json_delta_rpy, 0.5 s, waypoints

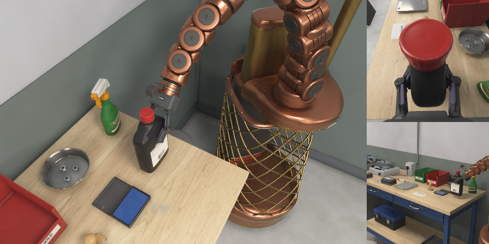R 215 -605 1062, 54 -54 -64, -71 -71 0, 57. Camera 718 -639 1706, -62 16 -77, 26 97 0

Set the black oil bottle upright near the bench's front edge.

{"arm": {"position": {"x": 193.3, "y": 22.5, "z": -4.9}, "rotation": {"roll": 0.0, "pitch": 0.1, "yaw": 0.0}, "grip": 0.49}}
